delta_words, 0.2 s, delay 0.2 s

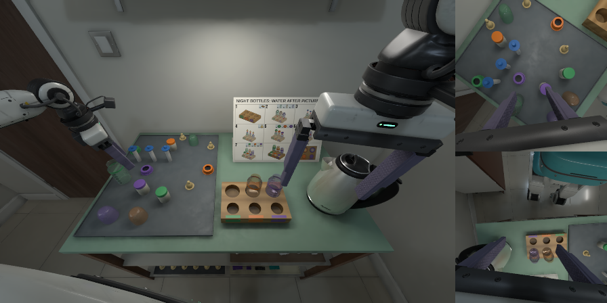R 183 248 166, 0 100 0, -98 0 21, 128. L -368 400 373, 13 98 12, 70 0 -72, 74. Base. Head 12 44. Camera 557, 0 69 72, 100 0 0

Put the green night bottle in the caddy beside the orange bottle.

R right 0 tipaway 0 L left 78 down 8 away 10 ccw 1 B500500500 E499500
